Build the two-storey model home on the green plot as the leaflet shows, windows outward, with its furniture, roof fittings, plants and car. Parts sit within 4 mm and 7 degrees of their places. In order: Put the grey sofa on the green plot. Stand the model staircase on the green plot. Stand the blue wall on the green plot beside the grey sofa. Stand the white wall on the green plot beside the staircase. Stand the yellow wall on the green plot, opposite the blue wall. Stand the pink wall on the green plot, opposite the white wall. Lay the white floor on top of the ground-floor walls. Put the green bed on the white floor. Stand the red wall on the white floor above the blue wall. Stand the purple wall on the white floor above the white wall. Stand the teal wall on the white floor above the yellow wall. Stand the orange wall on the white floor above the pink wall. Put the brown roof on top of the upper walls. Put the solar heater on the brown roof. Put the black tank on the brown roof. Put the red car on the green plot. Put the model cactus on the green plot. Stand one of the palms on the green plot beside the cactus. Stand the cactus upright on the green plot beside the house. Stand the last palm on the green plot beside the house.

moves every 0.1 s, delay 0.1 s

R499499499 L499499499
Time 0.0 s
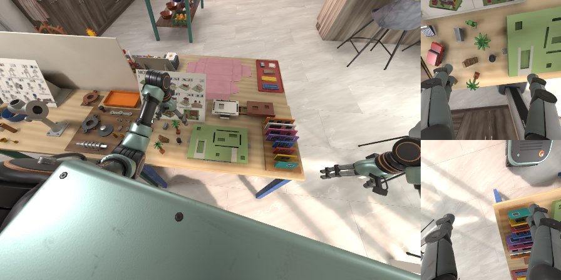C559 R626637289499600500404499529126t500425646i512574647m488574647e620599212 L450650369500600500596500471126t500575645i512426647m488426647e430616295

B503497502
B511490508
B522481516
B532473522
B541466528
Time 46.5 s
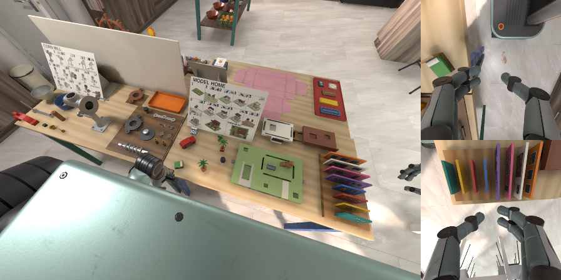C559 R681636286502600506530494595022t500480645i512519646m488519646e632586222 L448681297500600500466500406035t500527645i512475646m488474646e417617224

B496535500
B496529501
B497521501
B498514500
hold
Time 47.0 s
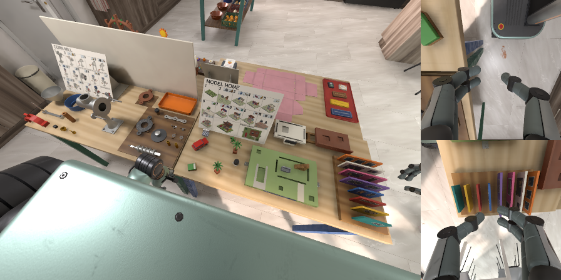C559 R682636286502600506530494595022t500480645i512519646m488519646e631586222 L448681297500600500466500406035t500527645i512475646m488474646e415617224

hold
hold
hold
hold
hold
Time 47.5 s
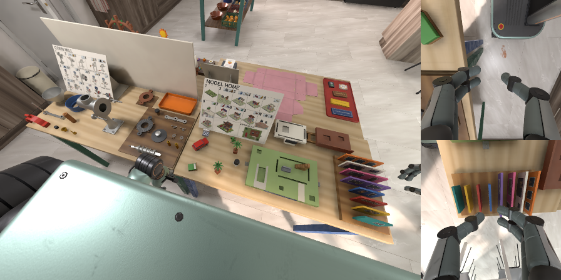C559 R681637286502600506530494595022t500480645i512519646m488519646e628586223 L447680297500600500466500406035t500527645i512475646m488474646e413617225

hold
hold
hold
hold
R498509500
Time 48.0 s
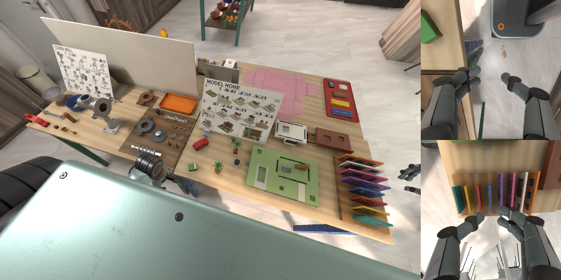C559 R681637286502600506530494595022t500480645i512519646m488519646e629586223 L448680297500600500466500406035t500527645i512475646m488474646e414617225

R496520500
R496532501
R498540501
R499540502
R499534502
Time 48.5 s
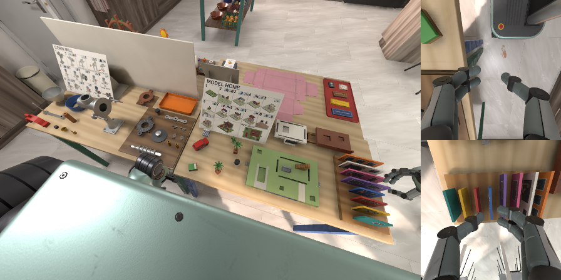C559 R680653286501600506530494595022t500480645i512519646m488519646e625592225 L448680297500600500466500406035t500527645i512475646m488474646e414617225

R497526501
R497518501
R498509500
R499503500
R500501500
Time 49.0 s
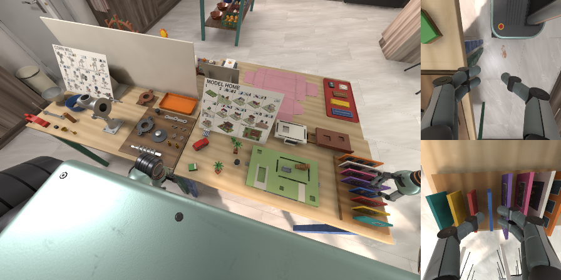C559 R680664287502600506530494595022t500480645i512519646m488519646e622596230 L448680297500600500466500406035t500527645i512475646m488474646e414617224

hold
hold
R499499499
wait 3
R499506498
R498514498
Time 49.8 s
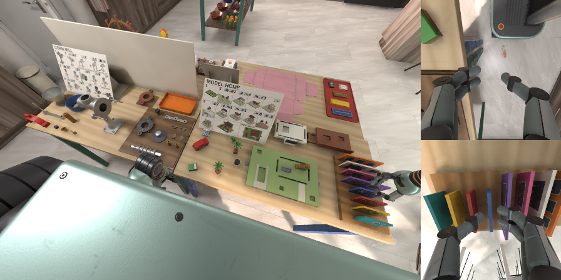C559 R680665287502600506530494595022t500480645i512519646m488519646e622596231 L448680297500600500466500406035t500527645i512475646m488474646e414617225

R498516499501500500500
R498516499
R498514499
R498510500
R499505500
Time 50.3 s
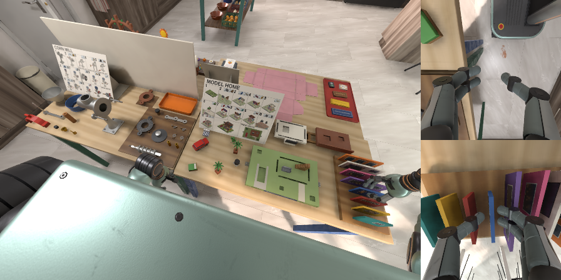C559 R680674287501600507530493595022t500480645i512519646m488519646e620598233 L448680297500600500466500406035t500527645i512475646m488474646e414617225

R499502500
hold
R500499499
R500499499
hold
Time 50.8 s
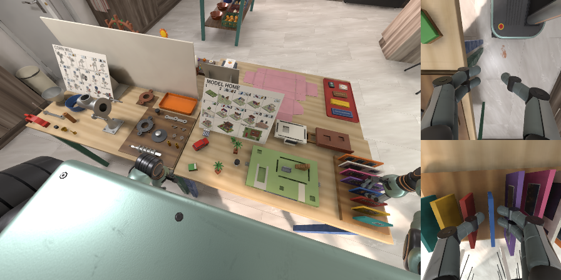C559 R680676287502600507530493595022t500480645i512519646m488519646e619598235 L448680297500600500466500406035t500527645i512475646m488474646e414617224

R499499500
hold
hold
hold
Rt500505500i500496500m500496500
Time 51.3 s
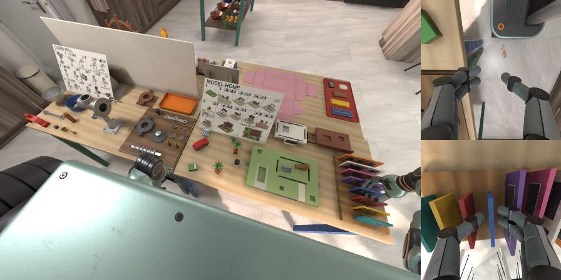C559 R680676287502600507530493595022t500480645i512519646m488519646e619598235 L448680297500600500466500406035t500527645i512475646m488474646e414617224

hold
hold
Rt500505500i500496500m500496500
Rt500505500i500496500m500496500
Ri500496500m500496500
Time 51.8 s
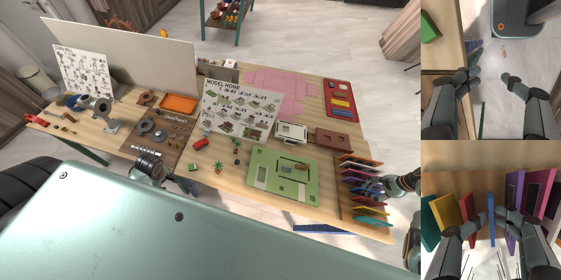C559 R680676287502600507530493595011t500486645i512515646m488514646e619598235 L448680297500600500466500406035t500527645i512475646m488474646e414617224

Rt500505500i500496500m500496500
Rt500505500i500496500m500496500
Rt500501500i500500501m500501500
R499498500t500506497i500495498m500496498
R498492501500501500500t500512493i500490495m500490495
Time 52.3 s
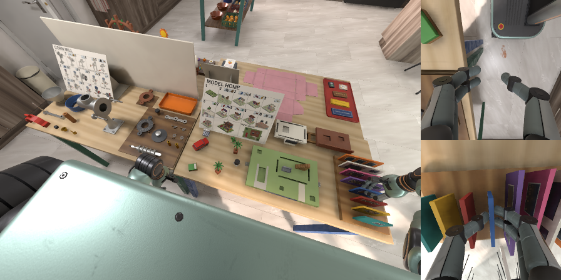C559 R680676287502600507530493595005t500489646i512512647m488512647e619598235 L448680297500600500466500406035t500527645i512475646m488474646e414617225

R496483502500502500500t500516491i500487494m500486494
R484479506500508500500m500487495
R464483513501517500500i500488495
R450486519501524500500
R444486522501527500500
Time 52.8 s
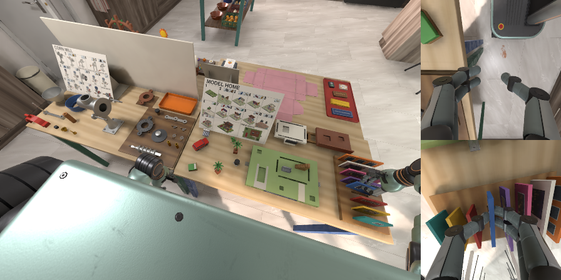C559 R670668292503600507546492588002t500491645i512511646m488511646e619600228 L448680297500600500466500406035t500527645i512475646m488474646e413617225

R443483524501529500500
R444481523502529501500
R443480524502529501500
R442482524502530501500
R442484524502529500500
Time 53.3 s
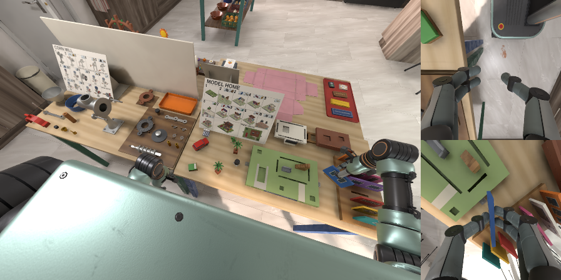C559 R639659305507600507585490552002t500491645i512511646m488511646e609610227 L448680297500600500466500406035t500527645i512475646m488474646e414617225

R442485525502529500500
R443486525502529501500
R441486524503530501500
R442490522503529500500
R444501520503527500500
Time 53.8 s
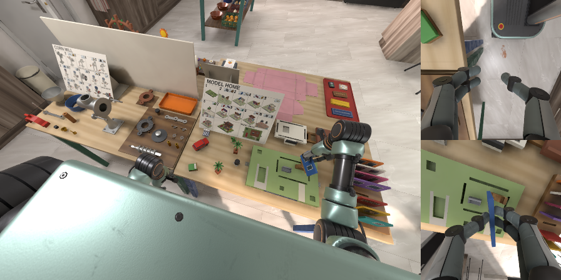C559 R608652318510599507599490499002t500491645i512511646m488511646e585621241 L448680297500600500466500406035t500527645i512475646m488474646e414617224

R452515517502523501500
R470531511501515500500
R486538506501507500500
R495532502501503500500
R500519500
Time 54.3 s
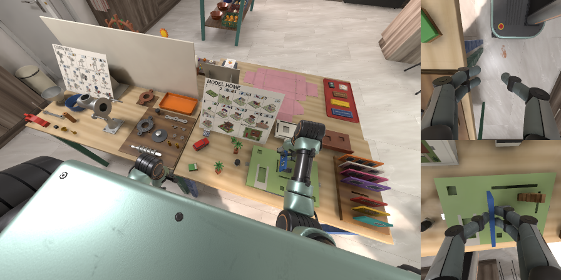C559 R590665325512599506595490469002t500491645i512511646m488511646e562624247 L448680297500600500466500406035t500527645i512475646m488474646e414617224

R500510499
hold
R499500499
hold
R500499500
hold
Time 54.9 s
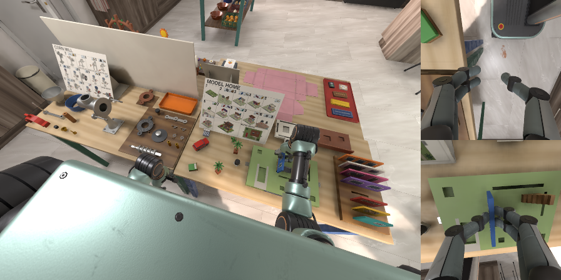C559 R590669325512599507594490469002t500491645i512511646m488511646e561624246 L448680297500600500466500406035t500527645i512475646m488474646e414617224

hold
R500499499
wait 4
R501500499
hold
hold
hold
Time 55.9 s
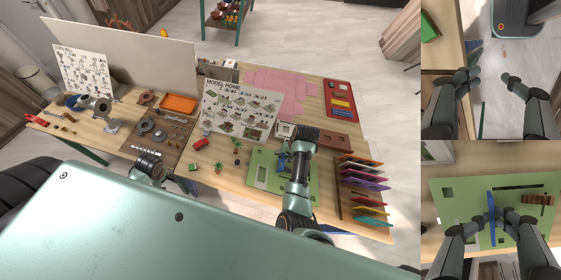C559 R590670325512599507594491469002t500491645i512511646m488511646e561624246 L448680297500600500466500406035t500527645i512475646m488474646e414617224

Rt500514493i500487494m500487494
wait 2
R500500498
R500500497
R501501497
R501503498500501499500
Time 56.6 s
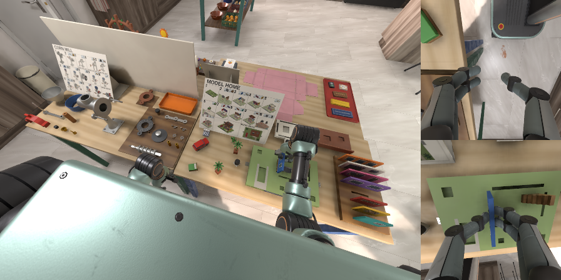C559 R590670325512599507594491469002t500491645i512511646m488511646e561625246 L448680297500600500466500406035t500527645i512475646m488474646e414617224

R501505498
R500504498500500500500
R499503497
R499502496499500501500
R500503498496500501500
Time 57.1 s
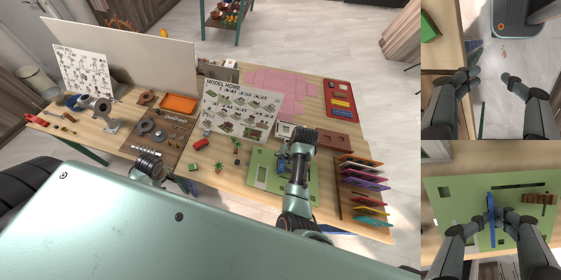C559 R590672324513599507594490468002t500491645i512511646m488511646e561625245 L448680297500600500466500406035t500527645i512475646m488474646e414617224

R501506500494500502500
R501507501494500502500
R501507501495500502500
R501507500496500502500
R501507500497500501500
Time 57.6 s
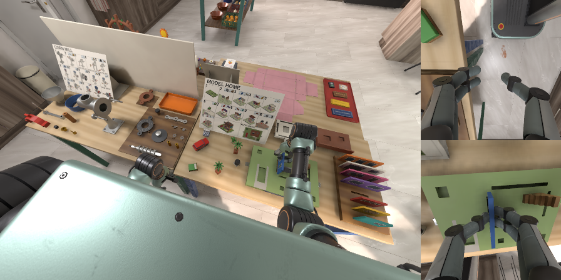C559 R591673326510599499594490469002t500491644i512510646m488510645e564623251 L448681297500600500466500406035t500527645i512475646m488474646e414617224

hold
R501500500500500500500
hold
hold
hold
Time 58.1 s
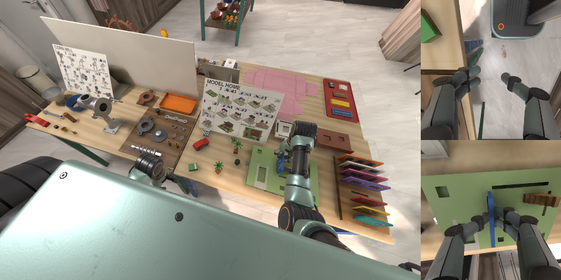C559 R591673326510599497595490469002t500491644i512510645m488510645e564622252 L448680297500600500466500406035t500527645i512475646m488474646e414617224

hold
hold
R500497498502500500500
R500493497504499500500
R500491495507499500500
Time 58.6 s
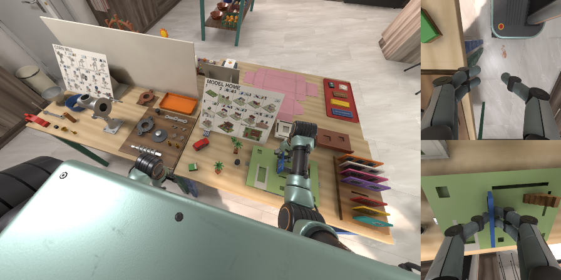C559 R591673326510600498595490469002t500491645i512510646m488510645e564622252 L448680297500600500466500406035t500527645i512475646m488474646e414617224

R499492494508499500500
R499495495
R500497498502500500500
hold
R499499500501500500500
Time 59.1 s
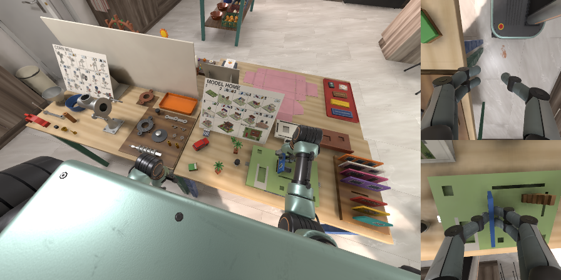C559 R590670325510599508595493469002t500491645i512510646m488510645e563625246 L448680297500600500466500406035t500527645i512475646m488474646e414617225

R499499500
hold
R500499499
hold
hold
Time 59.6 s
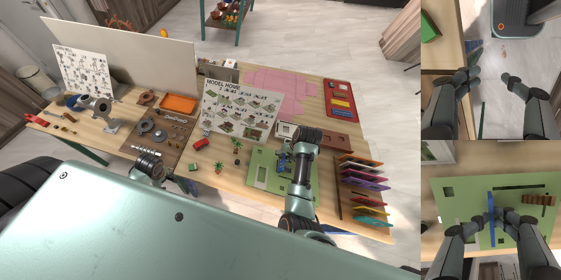C559 R590670325510599508595493469002t500491645i512510646m488510645e563625245 L448680297500600500466500406035t500527645i512475646m488474646e414617224

R500500499
R500501498
R500502498500500501500
R500503498
R501504499
R500505499
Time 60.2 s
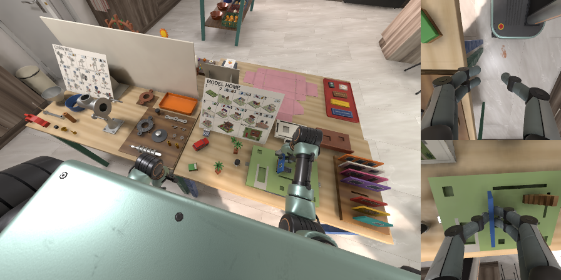C559 R590671325509599508595494469002t500491645i512510646m488510645e563625245 L448680297500600500466500406035t500527645i512475646m488474646e414617224

R499502497
R499501497499500500500
R500503499496500501500
R501504502494500502500
R502504504494500502500
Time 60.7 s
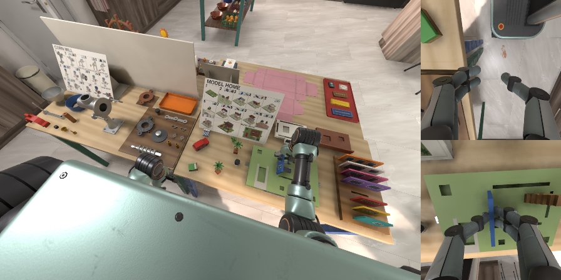C559 R590673324508599506595494470002t500491645i512510645m488510646e564625246 L448680297500600500466500406035t500527645i512475646m488474646e414617225

R501503503496500501500
R501502502497500501500
R500501501498500501500
hold
R500500500
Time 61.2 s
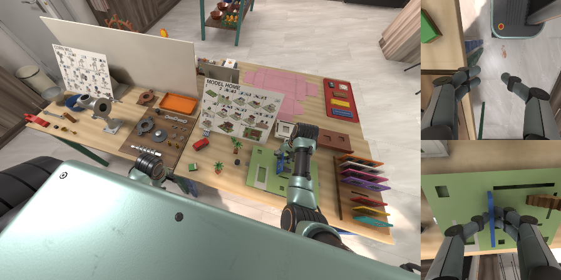C559 R591675326506600498595494470002t500491645i512510646m488510646e566622251 L448680297500600500466500406035t500527645i512475646m488474646e414617224

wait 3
Rt500509496i500492497m500492497
R500500499t500501500i500499500m500499500
Rt500499500i500501500m500501500
Rt500498500i500503500m500503500
R501500499t500497500i500504500m500504500
Rt500493500i500506500m500506500
R500497499t500492500i500506500m500506500
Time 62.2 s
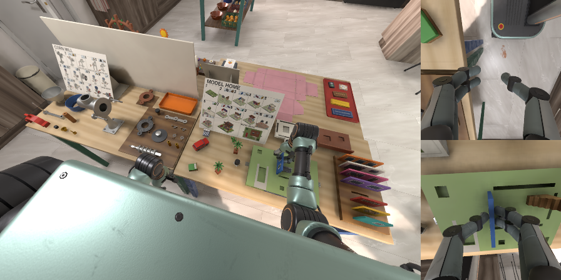C559 R591675326506600498595494470009t500488645i512514646m488514646e566622252 L448680297500600500466500406035t500527645i512475646m488474646e414617224

R499494498m500504500
R499487499
R503480499499502500500i500501501m500501501
R519480492500510500500
R536484482501518500500
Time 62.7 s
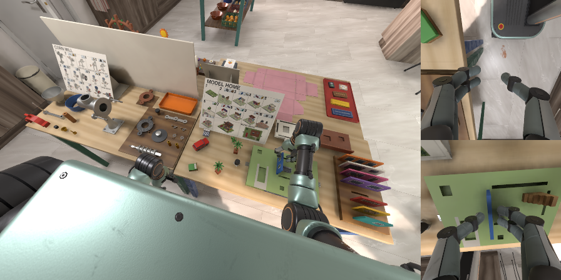C559 R592669326506600497594494467021t500480645i512519646m488519646e566622252 L448680297500600500466500406035t500527645i512475646m488474646e414617224

R547493475500524501500
R552499472500527501500
R554502470500528500500
R552502470500527500500
R544500475501523500500
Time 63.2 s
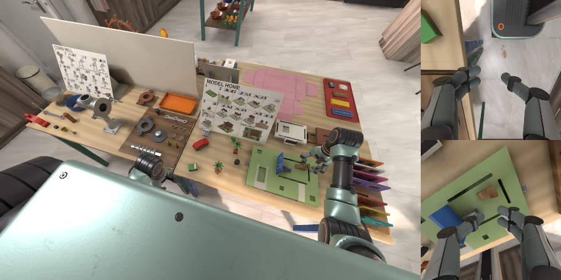C559 R618667312504600496569494428022t500480645i512519647m488519647e588620242 L448680297500600500466500406035t500527645i512475646m488474646e414617224

R536499480501519500500
R525499486500514500500
R516500491500509500500
R508499496
R502499498
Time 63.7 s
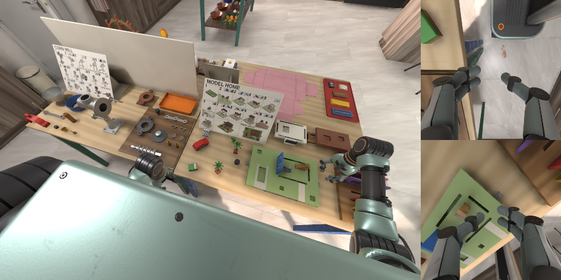C559 R634668305502600496546495411022t500480645i512519647m488519647e602615234 L448680297500600500466500406035t500527645i512475646m488474646e414617224

hold
hold
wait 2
R498499500
hold
hold
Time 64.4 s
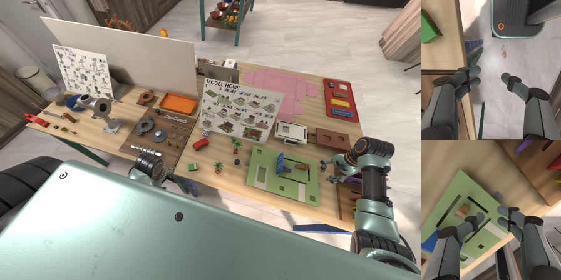C559 R634668305502600496546495412022t500480645i512519647m488519647e602615234 L448680297500600500466500406035t500527645i512475646m488474646e414617224

hold
B504499500
B514495500
B527489500
B541483499
